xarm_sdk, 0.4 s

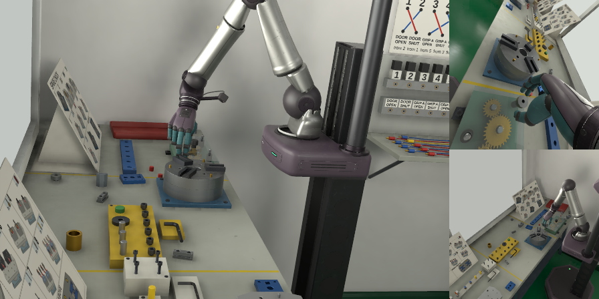R 391 -64 71, 1 0 -100, 38 92 0, 44, tips 15 17 125, 24 76 125, 6 76 125, -10 40 66, -21 39 59. Base. Camera 741 1627 631, -26 -92 -30, -97 23 11
arm.set_servo_cartesian([391.1, -63.5, 70.9, 179.8, 0.4, 157.5])
arm.set_gripper_position(389)
arm.move_thumb(15.4, 17.4, 124.5)
arm.move_index(23.7, 76.3, 125.0)
arm.move_middle(6.2, 76.2, 125.1)
arm.move_ring(-10.3, 40.0, 65.9)
arm.move_little(-21.4, 39.3, 59.2)
base.move(0.0, 0.0, 0.0)

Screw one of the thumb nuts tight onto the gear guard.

arm.set_servo_cartesian([391.4, -64.8, 69.5, 180.2, -0.1, 200.6])
arm.move_thumb(15.4, 16.7, 124.1)
arm.move_index(23.7, 76.5, 125.0)
arm.move_middle(6.4, 76.4, 125.6)
arm.move_ring(-10.4, 40.2, 65.5)
arm.move_little(-21.2, 39.3, 58.9)
base.move(-0.2, 0.0, 0.0)
